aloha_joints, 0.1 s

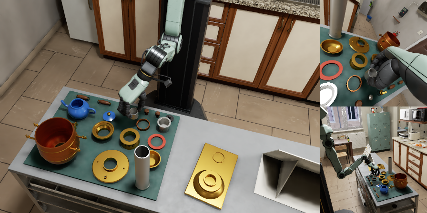R joints -5 4 120 -23 -94 32, 562 -25 114, 0 0 -100, 82 -57 0, 32, tips 20 29 148, 31 80 150, 8 81 150, -13 50 70. Torso joints 691. Base. Camera 1274 299 1093, -61 -18 -77, -33 94 4
[-0.083, 0.073, 2.095, -0.398, -1.635, 0.558, 0.28, 0.020, 0.029, 0.148, 0.031, 0.080, 0.150, 0.008, 0.081, 0.150, -0.013, 0.050, 0.070, 0.691, 0.000, 0.000, 0.000]

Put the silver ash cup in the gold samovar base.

[-0.169, 0.137, 2.071, -0.441, -1.704, 0.605, 0.15, 0.021, 0.042, 0.146, 0.030, 0.074, 0.148, 0.008, 0.075, 0.148, -0.014, 0.050, 0.068, 0.691, 0.000, 0.000, 0.000]
